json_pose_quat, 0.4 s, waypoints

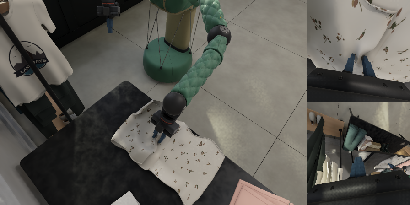R 767 156 967, 43 38 -82, -59 80 7, 0. L 1017 737 852, 37 -2 -93, -1 100 -3, 24. Camera 1302 955 1680, -41 -36 -84, -68 74 2
{"right": {"position": [0.767, 0.156, 0.967], "rotation": [0.273, -0.287, 0.910, 0.124], "gripper": 0.000}, "left": {"position": [1.017, 0.737, 0.852], "rotation": [0.189, -0.005, 0.982, -0.014], "gripper": 0.024}}

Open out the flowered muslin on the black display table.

{"left": {"position": [1.017, 0.726, 0.851], "rotation": [0.188, -0.005, 0.982, -0.014], "gripper": 0.007}}
